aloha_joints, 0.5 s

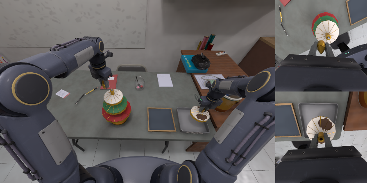R joints 15 29 -19 94 -11 49 -24, 433 -439 174, -1 0 -100, 0 -100 0, 21. L joints -32 28 -25 79 -8 78 154, 498 168 361, 0 0 -100, -59 -81 0, 27. Torso joints 530. Base. Camera 52 -3 802, 66 -2 -75, -3 -100 0
[-0.551, 0.494, -0.442, 1.383, -0.148, 1.365, 2.695, 0.25, 0.259, 0.505, -0.330, 1.637, -0.192, 0.853, -0.420, 0.19, 0.530, 0.000, 0.000, 0.000]

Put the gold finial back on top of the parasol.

[-0.605, 0.527, -0.440, 1.397, -0.132, 1.342, 2.807, 0.21, 0.259, 0.504, -0.329, 1.637, -0.192, 0.853, -0.421, 0.00, 0.530, 0.000, 0.000, 0.000]
